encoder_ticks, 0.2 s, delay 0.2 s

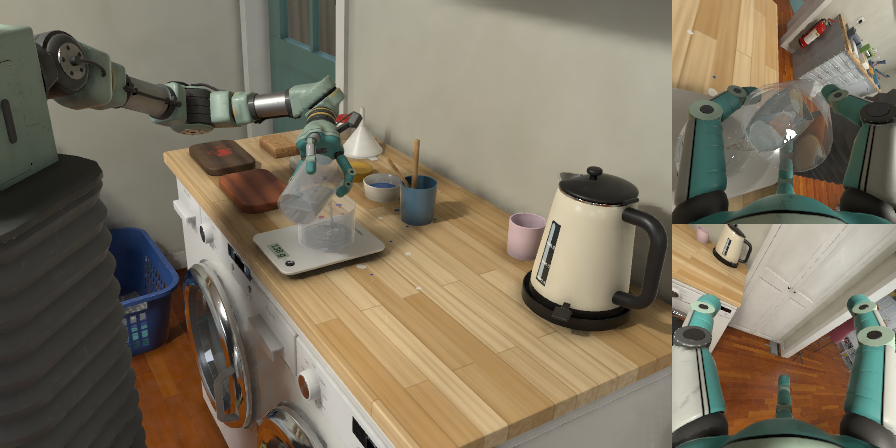R joints -49 52 91 137 -78 62 -131, 303 -399 392, 87 46 -17, 49 -86 17, 142, tips 0 -82 147, 71 41 147, -71 41 147. L joints 14 62 0 83 155 -104 125, 441 391 146, 24 -86 -45, -8 -48 87, 77, tips 0 54 146, 37 -15 146, -41 -19 146. Torso joints 443. Camera 784 -641 624, -26 85 -45, 96 29 0
1493,2641,3086,3607,1158,2756,554,142,0,-82,147,71,41,147,-71,41,147,2204,2751,2049,2998,3811,863,3466,77,0,54,146,37,-15,146,-41,-19,146,443

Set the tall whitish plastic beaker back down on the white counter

1493,2640,3086,3607,1158,2756,554,142,0,-82,147,71,41,147,-71,41,147,2196,2792,2056,3111,3689,921,3496,62,0,27,142,18,0,140,-13,6,134,443
